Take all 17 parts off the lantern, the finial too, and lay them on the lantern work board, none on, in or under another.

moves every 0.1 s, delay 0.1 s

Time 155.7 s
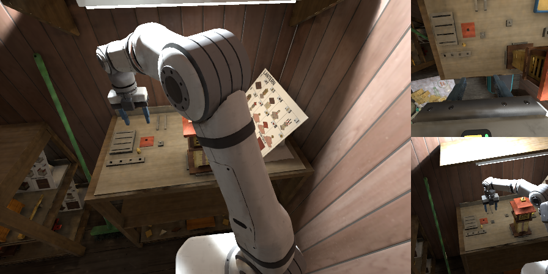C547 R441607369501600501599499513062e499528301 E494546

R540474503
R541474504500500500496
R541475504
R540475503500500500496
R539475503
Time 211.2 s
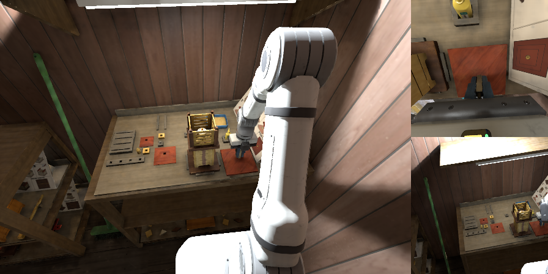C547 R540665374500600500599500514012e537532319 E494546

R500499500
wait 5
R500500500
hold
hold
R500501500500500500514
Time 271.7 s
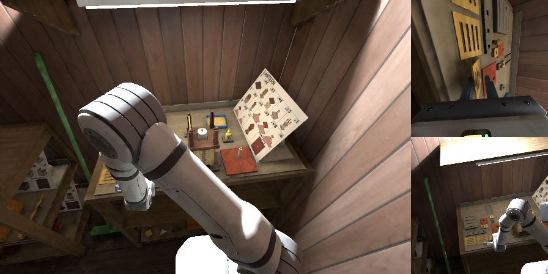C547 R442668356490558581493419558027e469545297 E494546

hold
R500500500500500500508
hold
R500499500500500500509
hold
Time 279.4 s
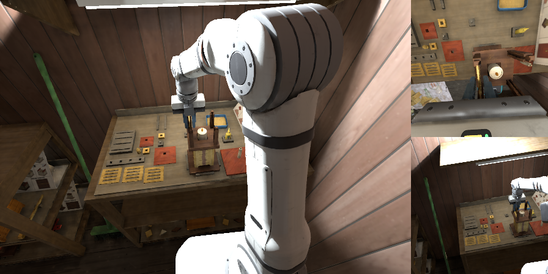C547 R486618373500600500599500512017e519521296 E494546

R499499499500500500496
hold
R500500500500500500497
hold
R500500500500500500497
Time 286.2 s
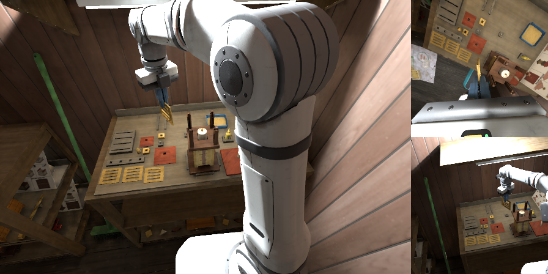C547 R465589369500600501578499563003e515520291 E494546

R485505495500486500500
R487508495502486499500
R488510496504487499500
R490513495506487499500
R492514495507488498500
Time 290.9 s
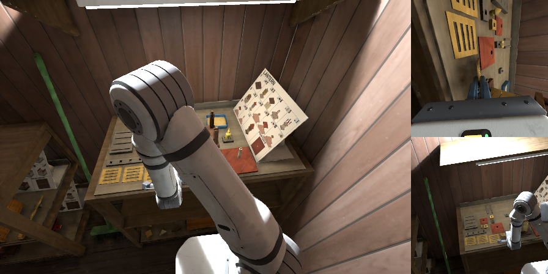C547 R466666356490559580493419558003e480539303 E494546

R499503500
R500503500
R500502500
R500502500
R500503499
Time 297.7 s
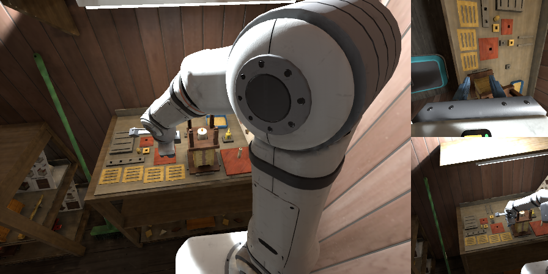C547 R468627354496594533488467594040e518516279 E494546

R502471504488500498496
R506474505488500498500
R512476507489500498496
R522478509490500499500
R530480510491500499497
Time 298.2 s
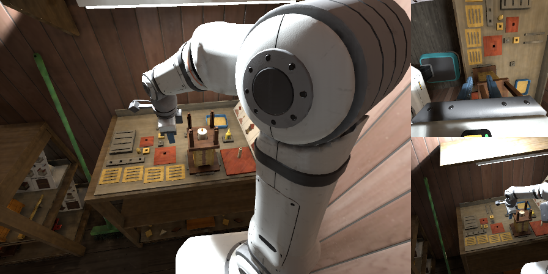C547 R471614357498599513488487598032e521516280 E494546

R533486510492500499500
R530494509493500498500
R522506507495500498500
R513518504497501499500
R507523501
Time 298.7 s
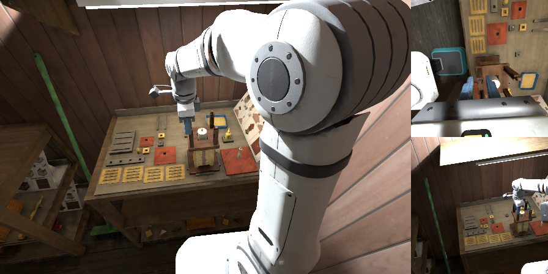C547 R485611361500600501487499599029e523517283 E494546

R504520499500500500500
R502512499
R501505500
hold
hold
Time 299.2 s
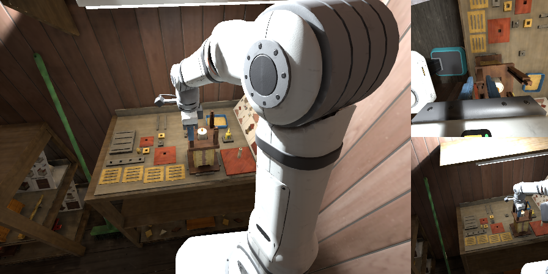C547 R487618361499600500488500599029e522517286 E494546

hold
R500500500
R500500501
hold
hold
hold
R500500500500500500496
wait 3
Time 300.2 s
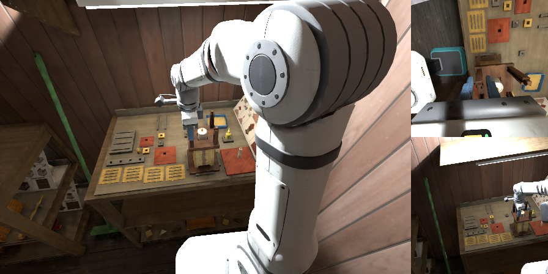C547 R487618362500600500488500599027e522517286 E494546

R500500500500500500496
hold
R500500500500500500496
hold
R500499500500500500496
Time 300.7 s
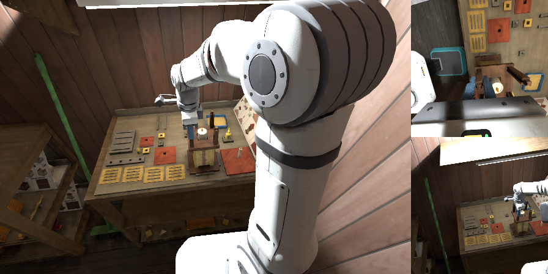C547 R487618362500600500488500599017e522517286 E494546

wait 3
R500500500500500500496
hold
hold
R500499500
R500496500
R500494500
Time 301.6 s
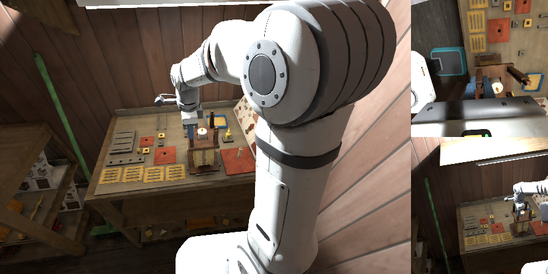C547 R487618362500600500488500599015e522517286 E494546

R500494499
R501495500
R500495500
R500494500
R500494500
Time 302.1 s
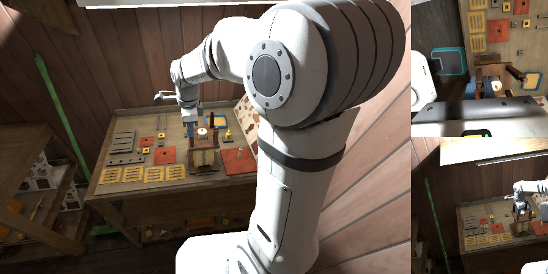C547 R487615362499600500488500599015e523517285 E494546

R501494500
R501495500
R500496500
hold
hold
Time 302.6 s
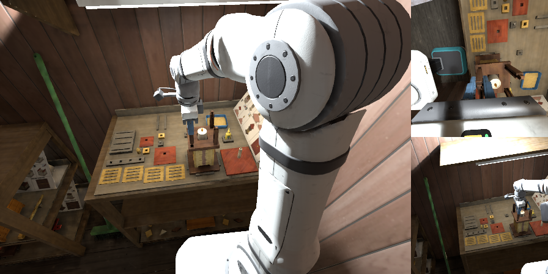C547 R487613362499600500488500599015e523517284 E494546

hold
R496494499
R489488499502500500500
R474489498504500500500
R461496499506500501500
R455501503506500501500
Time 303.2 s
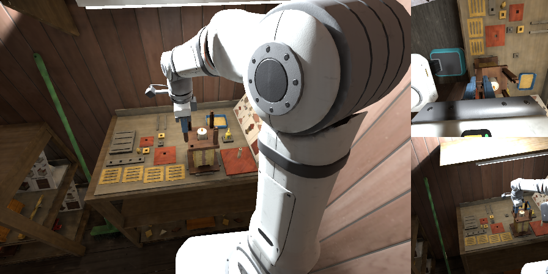C547 R480609361500600504488496599015e522517283 E494546

R457503509507499502500
R462507518509499502500
R466510525511500502500
R468513532511500502500
R470514537511500502500
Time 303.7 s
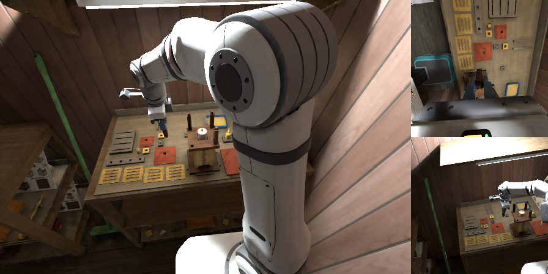C547 R460612369498598519488481597015e514519289 E494546

R471515538512500502500
R471516537512500502500
R470515537512500502500
R470515539512500502500
R470514539512500502500
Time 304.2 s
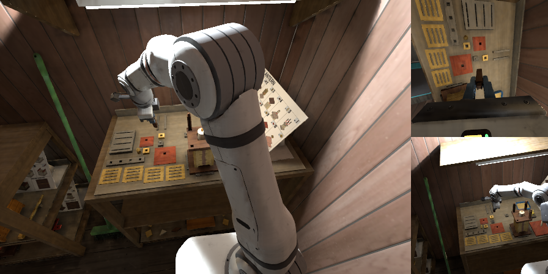C547 R445620388495593538488462592015e503526300 E494546

R471514538512500502500
R472515536512500502500
R472516536512500502500
R472518535512500502500
R473519535512500502500
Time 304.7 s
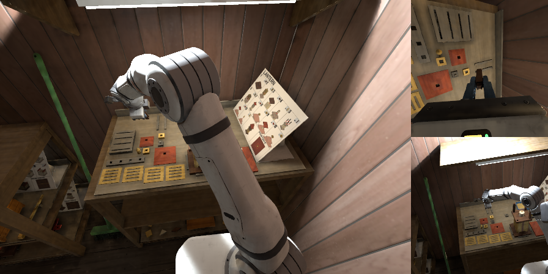C547 R430628407493583555490444582015e491537311 E494546

R475520535511500501500
R475520536511500501500
R476522536511500502500
R477522536511499502500
R478522535511499501500
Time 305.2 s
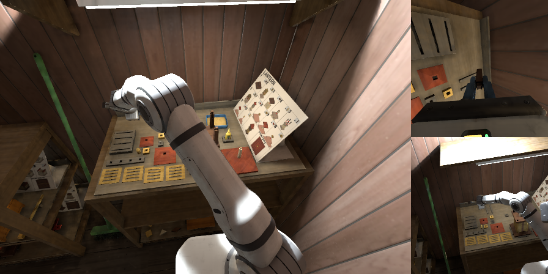C547 R417639425491571569491430571015e479554322 E494546

R478523535511500501500
R479525533510500502500
R483527530508500502500
R490529522505500501500
R496531515503500500500
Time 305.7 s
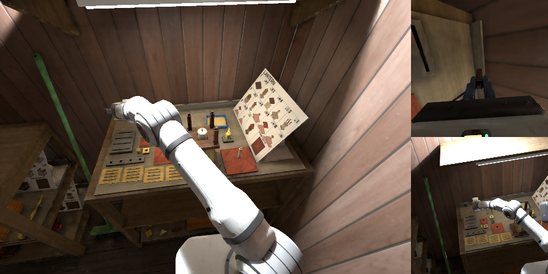C547 R407652441490560579493420559015e470576331 E494546

R499526508
R500519504
R500509501
hold
R501500500
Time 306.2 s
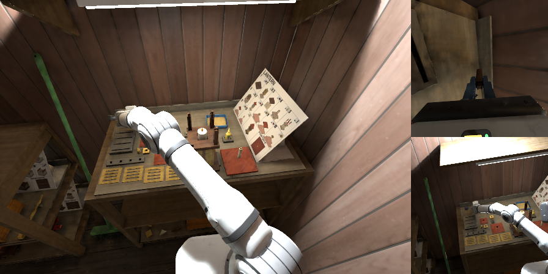C547 R406662444490558581492419558015e468587335 E494546

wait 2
R500501500
R499502499
R499503499
R500503499
R500503499
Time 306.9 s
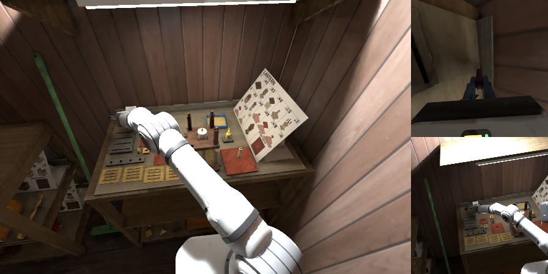C547 R406663444490558581492419558015e468588335 E494546

R500503499
R500503500
R500502500
R500502500
R500502500
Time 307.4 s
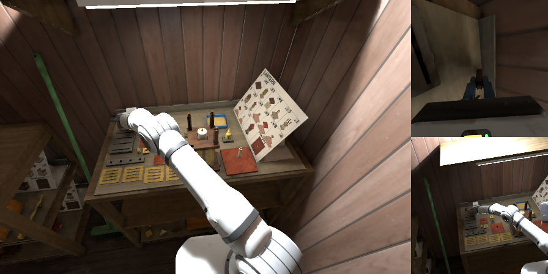C547 R406664444490558580492419558015e468589335 E494546

R500503500
R500502500
R500502500
R500503500
R500500500
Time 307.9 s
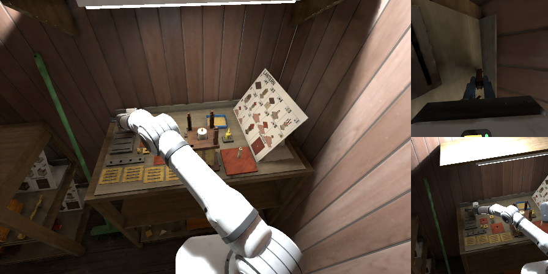C547 R406665444490558581493419557015e468590335 E494546

hold
hold
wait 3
R500500500500500500514
R500500500500500500511
hold
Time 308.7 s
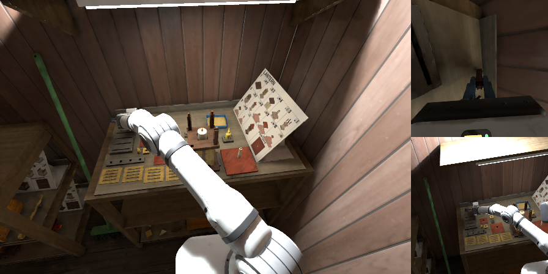C547 R406665444490558581492419558015e468590335 E494546

hold
hold
hold
R500499500500500500512
hold
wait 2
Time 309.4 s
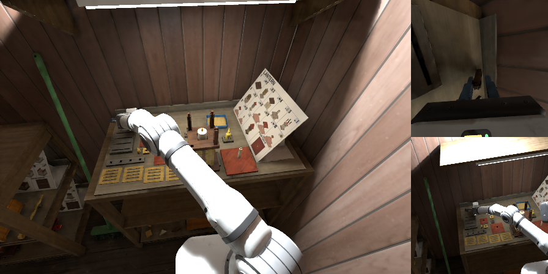C547 R406665444490558581492419558028e468590335 E494546

hold
hold
R500500499500500500511
hold
hold
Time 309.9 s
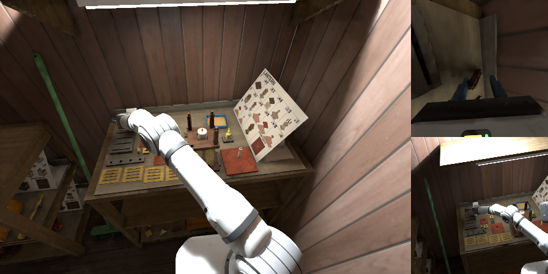C547 R406666444490558581492419558049e468590335 E494546

hold
R500499500500500500512
hold
hold
R501500500
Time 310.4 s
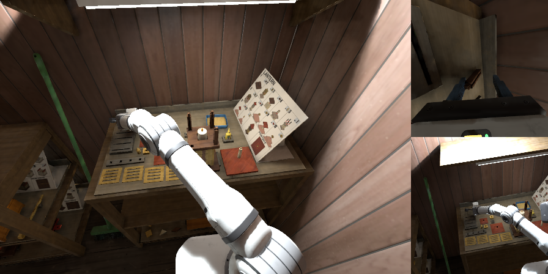C547 R406665444490558581492419558061e468590335 E494546

R501500500500500500511
hold
hold
hold
R500500500500500500511
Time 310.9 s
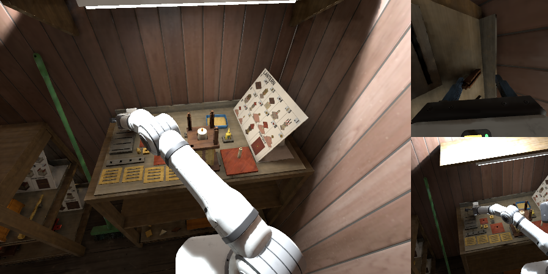C547 R406665444490558581492419558072e468590335 E494546

hold
hold
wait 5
R501499496
R502498492
R502498489
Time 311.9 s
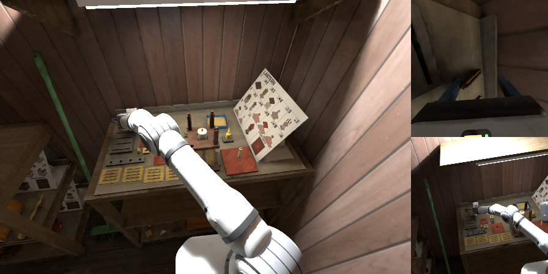C547 R406666443490558581492419558083e468589335 E494546

R501499490
R501499491
R501498492
R501495494
R500492496
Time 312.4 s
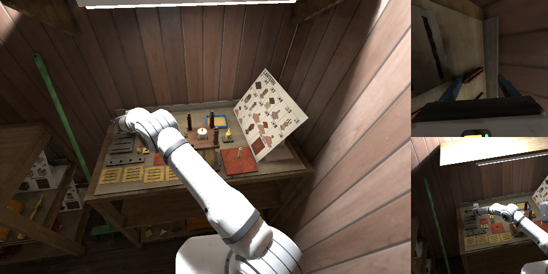C547 R407665439490558581492419558083e468584333 E494546

R500491497
R501491496
R501491496
R500491497
R500494498
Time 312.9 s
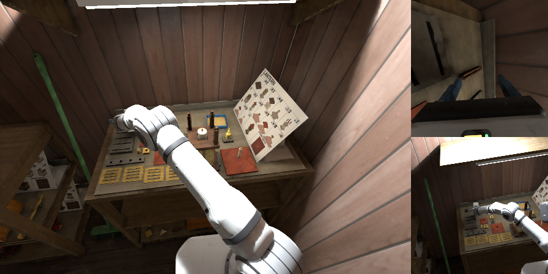C547 R407661437490558581492419558083e468580331 E494546

hold
hold
R501491496498500500500
R504482491496500500503
R508471485494500500500
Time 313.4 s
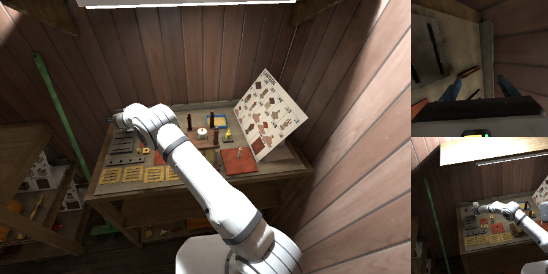C547 R407659436490559580492419559083e469578330 E494546

R514468481492500499496
R522468480491501499500
R530472479490501498500
R534476479489500498496
R535477480489500498496
